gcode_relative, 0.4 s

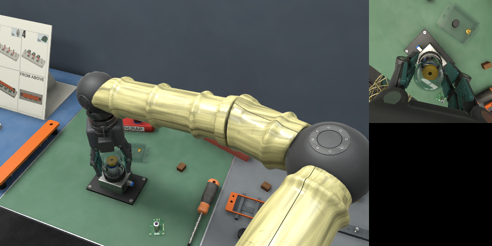R 733 -81 911, 0 1 -100, 27 -96 0, 60. Camera 156 -339 1613, 72 9 -68, 12 -99 -1

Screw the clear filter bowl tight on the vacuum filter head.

G91 G1 X0.3 Y-0.1 Z0.6 A0.0 B0.0 C16.0 S11.3
